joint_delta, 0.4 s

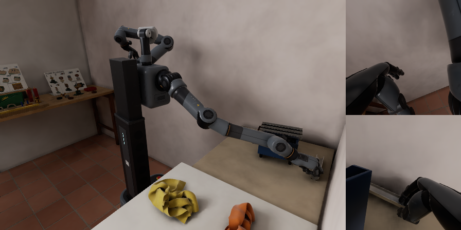R joints 1 54 20 42 36 -21 43, 376 -889 794, 42 -15 -90, 22 -94 26, 11, tips 17 33 123, 25 61 124, 6 61 124, -13 40 66. L joints 124 7 53 136 -119 -115 -105, 142 355 1238, 0 1 -100, -92 -38 0, 96, tips 17 13 122, 29 -106 123, 6 -107 125, -18 -107 121. Torso joints 637. Base. Camera -605 -1108 1424, 56 74 -37, 79 -62 -4

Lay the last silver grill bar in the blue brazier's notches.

R499506491495536509474490t500504500i500496500m500493500r500500500 Lt500500500 B500500500
